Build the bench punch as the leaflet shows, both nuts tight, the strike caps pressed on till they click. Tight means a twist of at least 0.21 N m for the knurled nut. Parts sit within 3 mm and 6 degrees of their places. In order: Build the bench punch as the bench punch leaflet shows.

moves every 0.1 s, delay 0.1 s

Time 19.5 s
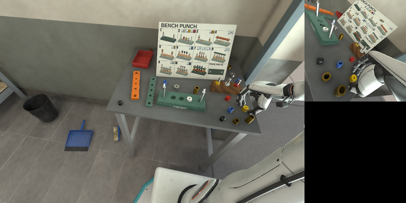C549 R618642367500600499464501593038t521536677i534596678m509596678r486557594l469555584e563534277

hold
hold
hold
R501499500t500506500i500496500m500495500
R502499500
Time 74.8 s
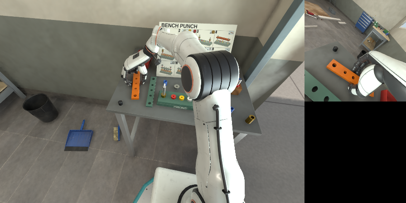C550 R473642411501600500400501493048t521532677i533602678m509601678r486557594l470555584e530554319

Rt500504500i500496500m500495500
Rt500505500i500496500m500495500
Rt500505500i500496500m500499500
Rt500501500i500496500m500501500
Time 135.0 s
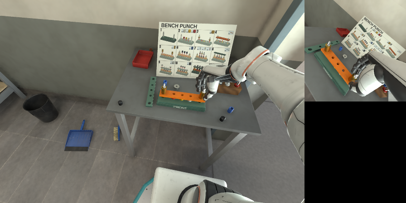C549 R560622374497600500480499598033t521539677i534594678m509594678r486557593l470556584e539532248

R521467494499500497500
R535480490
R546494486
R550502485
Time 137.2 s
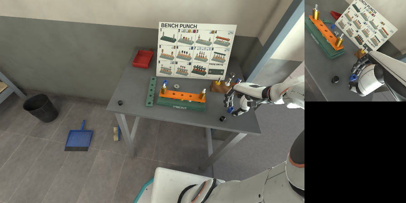C549 R598640363500600499480501598033t521539677i534594678m509594678r486557594l470556584e546531264

Rt500505500i500493500m500495500
Rt500505500i500493499m500495500
Rt500504500i500493500m500495500
Rt500505500i500494500m500495500
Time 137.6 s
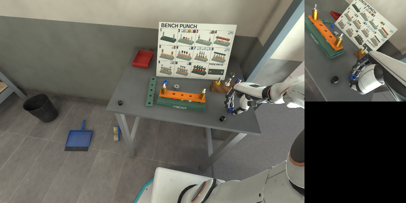C549 R598640364500600499480501598017t522547677i534583678m509586678r486557594l470556584e546531264

Rt499500500i499499500m500495500
Rm500495500
Rm500495500
Rt501506499i500496499m500499499r500500499
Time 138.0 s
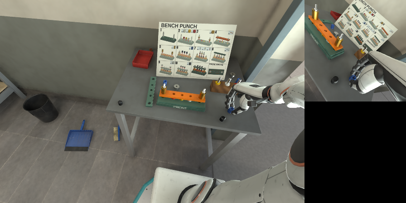C549 R598640364500600499480501598015t521546677i533582678m509581678r486557594l470556584e546531264

Rt501511497i500494498m500499498r500500496l500500497
Rt501513497i499494498m500498498l501501496
Rt501511497i499494498r500500496
Rt502509498r500500496l501501496
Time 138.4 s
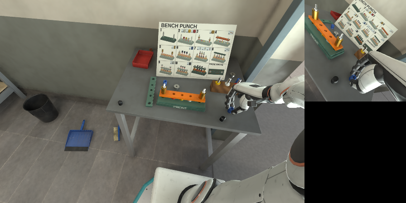C549 R598640364500600499480501598011t520549677i534581678m509581678r486557590l470556581e546531264

R500498500r500500496
R500489500r500501496l500501497
R499478500r500501496l500501497
R498466500
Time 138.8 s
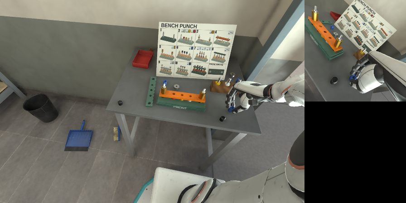C549 R598635364500600499480501598011t521549677i534581678m509581678r486558585l470558577e544530262

R496458501t502510497i498493498m499496498r500501496l500501497
R491455502t502511497l500501497
R485456504t503512497i498492498m500495498r499501497
R480459506t503513496i498491497r499502498l500501498
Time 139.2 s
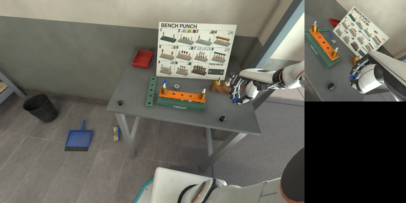C549 R595619365500600500480500598011t521549677i534581678m508581677r486559581l469559573e540531257

R476463507
R468476508r500502499
R460488511
R456496512
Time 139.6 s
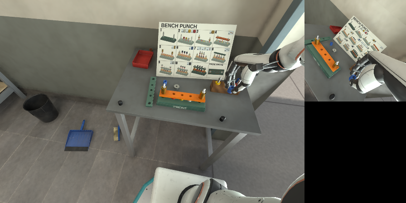C549 R583606368501600499481501598011t521549676i534581678m509581677r486560580l469560572e536531251

R457498511
R456499511
R457499512
R456500512
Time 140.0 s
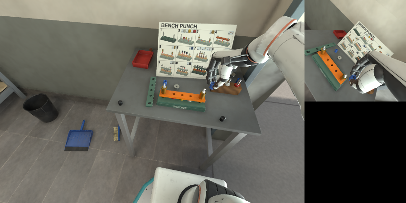C549 R564605373501600498481502598011t521549676i534581678m509581677r486561580l469560572e537532245

R458504511
R471519507
R484534504
R494538501
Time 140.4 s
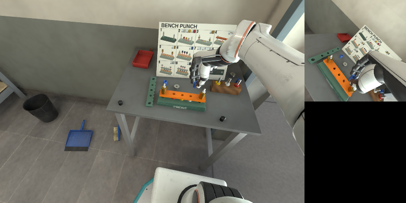C549 R549611377501600498480502598010t521549676i534581678m509581677r486561580l469560572e541532244

R499532500
R501522499
R502515499
R501507499
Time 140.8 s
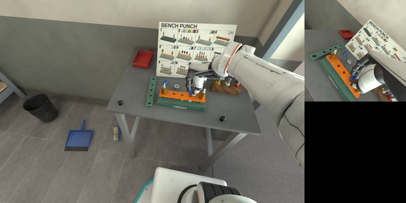C549 R547623377500600499480501598010t521549676i534581678m509581677r486561580l469560572e542532247

R501502499500500500500
hold
hold
hold
R501500499501500503500
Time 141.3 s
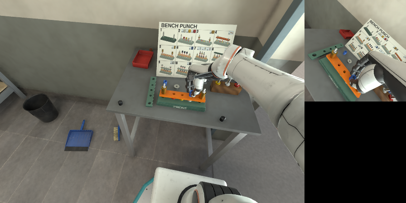C549 R548624377500600499480501598010t521549676i534581678m509581677r486561580l469560572e542532247

R502501498502500505500
R502501499
R501501500501500501500
hold
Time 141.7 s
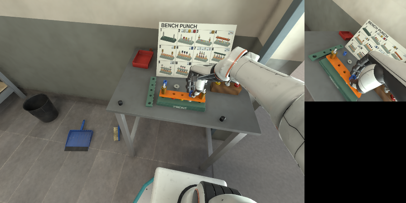C549 R548625377496600501480498598010t521549676i534581678m509581677r486561580l469560572e541532247

Rt503512497i498490497m499496499
R501500499
Rt502510497i498491497m500497499
Rt502509498i498492497m500499499
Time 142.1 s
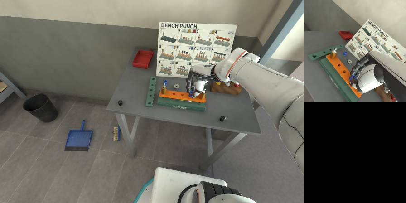C549 R548625377495600501480498598010t521549677i534580679m509580678r486561580l469560572e541532247

hold
hold
R500499500
R499499501
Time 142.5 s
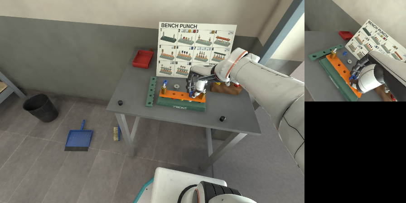C549 R548625377495600501480498598011t521548677i534580678m509581677r486561580l469560572e541532247

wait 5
R501500499
hold
hold
hold
hold
Rt501505499i499496499m500499500
Rt499500500i500499500m500499500
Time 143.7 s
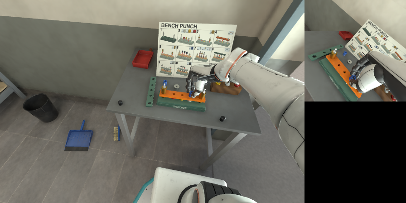C549 R548625377495600501480498598011t521548677i534580678m509581677r486561580l469560572e541532247

Rt500499500i500501500m500501500
Rt500498500i500502500m500502500
Rt501498500i500502500m500503500
Rt501497500i500503500m500503500
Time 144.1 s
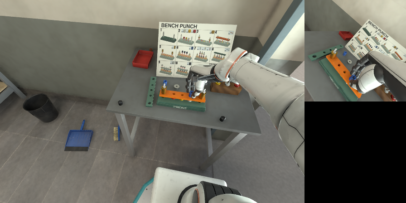C549 R548625377495600501480498598015t521546677i534582679m509582678r486561580l469560572e541532247

Rt500493500i499510500m500509500r500500504l501498504
Rt500495499i499509499r500498505l500498504
Rr500497510l501497508
Rl500499505
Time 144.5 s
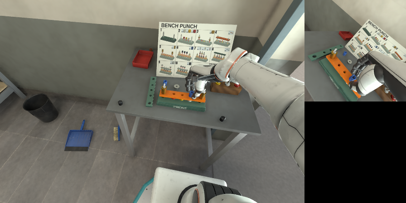C549 R548625377495600501480498598030t521540677i534591678m509591678r486559584l469558576e541532247

Rm500501500r500500505l500500505
Rt500501500r500500503l500500502
Rr500500503l500500502
Rl501500502
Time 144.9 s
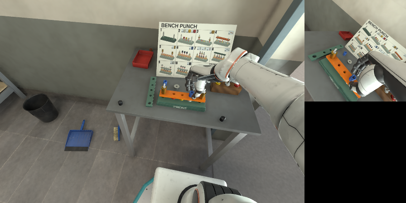C549 R548625377495600501480498598031t521541676i534592678m509592678r486558591l469557582e541532247

Rr500499502l501500502
hold
Rl500499501
Rl500499501
hold
R500494499
R500484499499500499500
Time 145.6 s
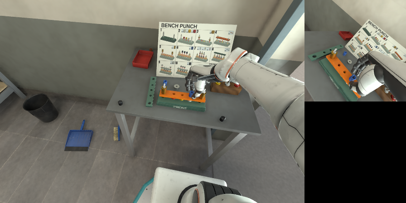C549 R548625377495600501480498598030t521541676i534592678m509592678r486557594l470556584e541532247

R499471501499500497500
R497461504499500496500
R491465512498499497500
R481480523498498499500
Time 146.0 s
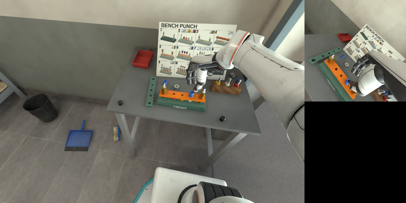C549 R547612378500600500480500598030t521541676i534592678m509592678r486557594l470556584e541532245

R474493532499497500500
R471499535500497500500
R470501536501497500500
R470502536501497501500
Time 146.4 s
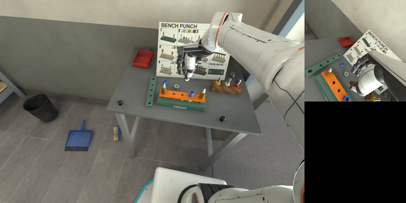C549 R535609392501600498476502597030t521541676i534592678m509592678r486557594l470556584e544531256

R471504535501497501500
R472507535502497501500
R476516530502498501500
R483530520
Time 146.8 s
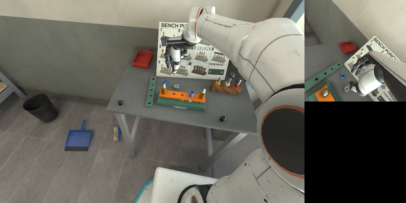C550 R523611407501600498472502596030t521541676i534592678m509592678r486557594l470556584e543531273

R489541512
R494545506
R497542502
R499536499
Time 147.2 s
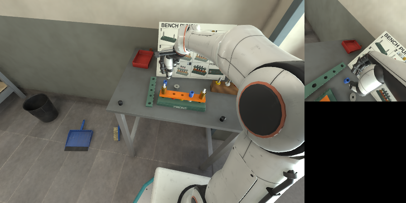C550 R518628412501600498472502596030t521541676i534592678m509592678r486557594l470556584e542533283

R501527498
R501518498
R501510499
hold
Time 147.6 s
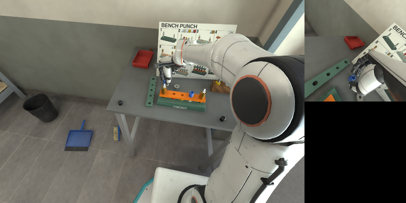C550 R518640412500600499472501596030t521541676i534592678m509592678r486557594l470556584e541534287

hold
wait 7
R500499498t500504500i500496500m500495500
hold
Ri500496500m500495500
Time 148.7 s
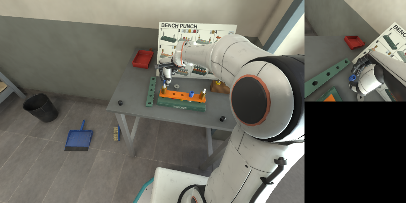C550 R518640412500600499472501596026t521543676i534590678m509590678r486557594l470556584e541534287

Rt500503500i500496500m500495500
Rt500503500i500496500m500495500
Ri500496500m500495500
Rt500503500i500495500m500495500
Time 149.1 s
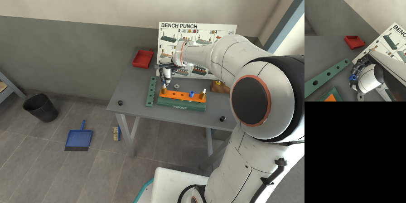C550 R518640412500600499472501596018t522546676i534586678m509584678r486557594l470556584e541534287

Rt500499500i500495500m500495500
Rt500501500i500500499m500500499
Rt500505499i499500499m500499499r500501498l501500499
Rt501510497i499499499m500499498r500500496l501500496
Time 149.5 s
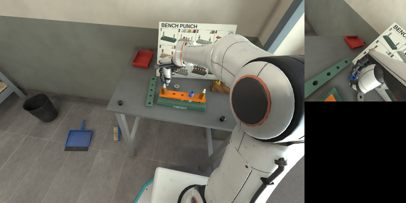C550 R518640412500600499472501596014t521546677i534582678m509580678r486557594l470556584e541534287

Rt501510497i499496499m500497498r500500496
Ri499495499m500495498r500500496l501501496
Rr500500496l501501496
R501497499r500500496
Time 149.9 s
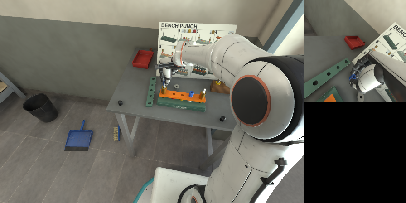C550 R518640412500600499472501596012t522550676i533584678m509581677r486557589l470556580e541534287

R501488498r500501496l500501497
R501476498r500501496l500501497
R504465496
R509459492500501500500r499501496l500501497
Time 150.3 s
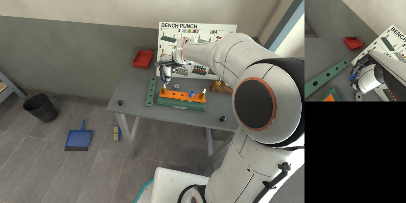C550 R518635411500600499472501596012t522549676i533583678m509581677r486558584l470558576e541534285

R516460486499502500500
R522464480499503500500
R523473473500503500500r500502499l500501499
R522480466
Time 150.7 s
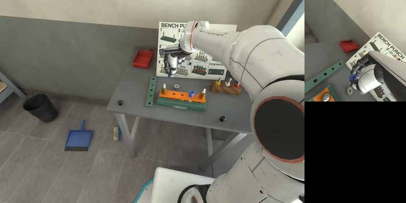C550 R526617405500600500475500597012t522549676i533583678m509581677r486558581l469559573e544531270

R520490460499501500500
R517497456r499502499
R516504455
R515509459
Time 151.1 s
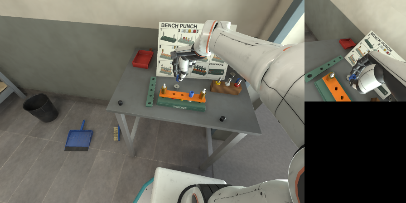C549 R533613390499600500477499597012t522549676i533583678m509581677r486560580l469560573e544531256

R510518474
R505525489
R502523497
R501515499
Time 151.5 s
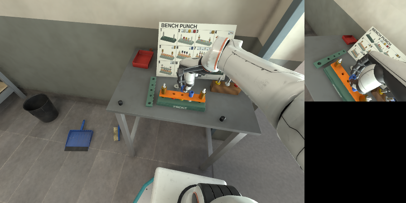C549 R537621379499600500477500597012t522549676i533583678m509581677r485561580l469560573e543532248

R501506499499500499500
hold
hold
hold
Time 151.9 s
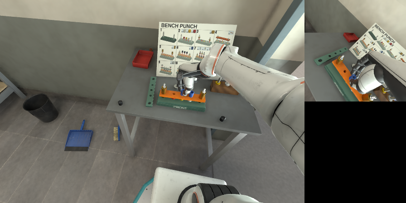C549 R537624378500600499477502597012t522549676i533583678m509581677r485561580l469560573e543531248

hold
hold
R500500500
R500500501
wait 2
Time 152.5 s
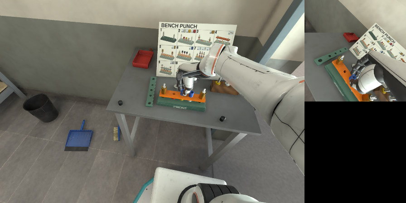C549 R537624379500600498477502597012t522549676i533583678m509581677r485561580l469560573e543531249

hold
R501500498502500502500
R502501498504500504500
R502502498503500503500
hold
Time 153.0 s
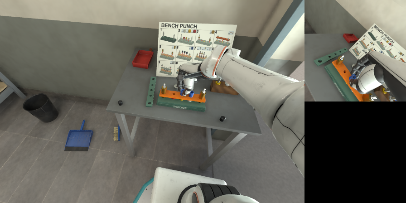C549 R537624378498600501477498597012t522549676i533583678m509581677r485561580l469560573e543532247

R501501500
hold
hold
R500500499
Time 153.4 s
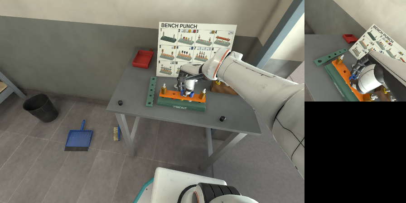C549 R538625379497600502477497597012t522549676i533583678m509581677r485561580l469560573e543532247

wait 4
R500499499
hold
hold
Rt500507498i500495498m500497499
hold
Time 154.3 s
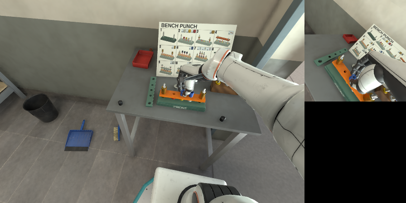C549 R538625378497600502477497597012t522549676i533583678m509581677r485561580l469560573e543532247

hold
Rt500504499i499498499m500498499
Rt501500500i499501500m500499500
Rt501499500i499501500m500501500
